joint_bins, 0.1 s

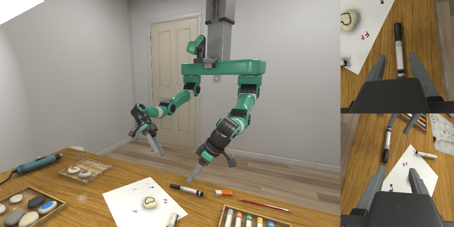R joints -5 66 36 -132 85 71, 567 29 133, 17 75 -63, 83 24 50, 42. L joints 12 66 37 -150 98 99, 553 196 76, 16 -47 -87, -96 -27 -3, 42. Torso joints 192. Base. Camera 1082 560 468, -73 -65 -22, -67 75 -1

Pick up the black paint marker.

128 128 127 128 127 127 134 128 128 127 128 127 127 134 126 128 128 128
